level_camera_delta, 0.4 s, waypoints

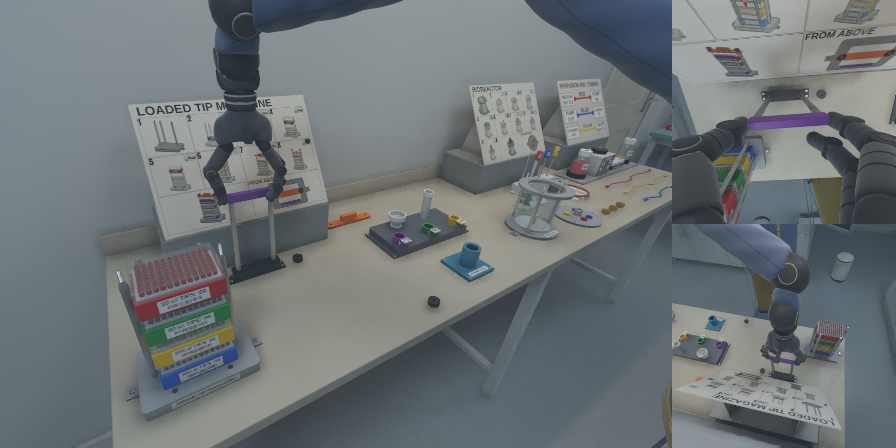R -176 313 656, 0 100 0, 91 0 41, 87, tips 0 -56 177, 15 63 178, -15 42 177. Base. Camera 542, 2 50 86, 100 -4 0

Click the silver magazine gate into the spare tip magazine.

R500469499500499500483t500517499i500477500m500498500 B500500500
